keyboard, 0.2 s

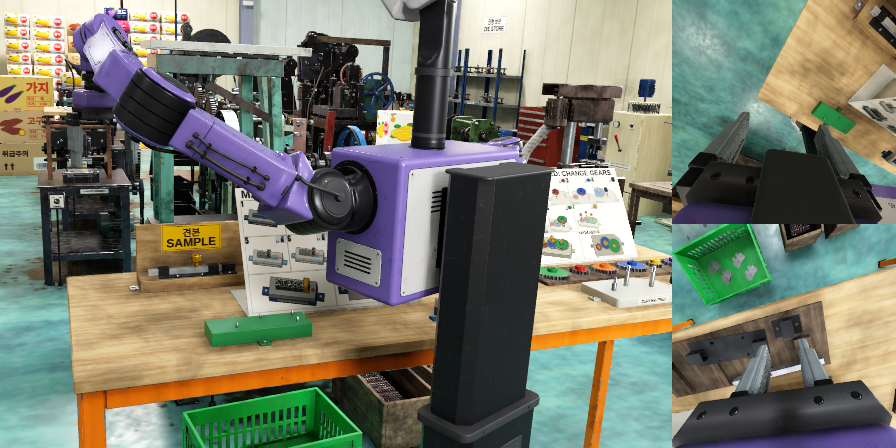R 256 467 1971, 0 100 -1, 96 0 29, 40. L -414 190 1248, 0 100 0, 73 0 68, 94. Base. Camera 559, 1 23 97, 100 -5 0

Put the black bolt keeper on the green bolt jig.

R> d1 f9 w1 q1
